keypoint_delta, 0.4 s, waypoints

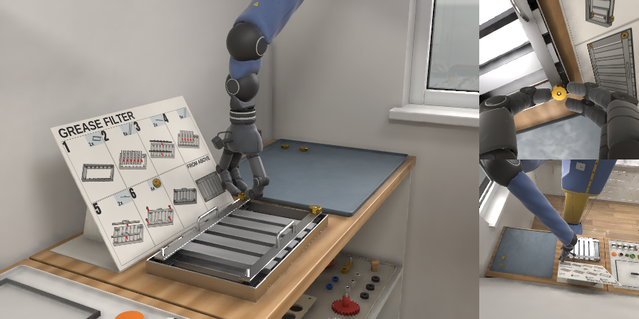R 6 439 1218, 0 100 0, -59 0 81, 23, tips 0 -24 159, 15 22 160, -15 21 160. Base. Camera 488, 0 28 96, 100 1 0

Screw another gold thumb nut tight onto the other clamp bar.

R500499501493501508506501491t500505500i500494500m500495500 B500500500
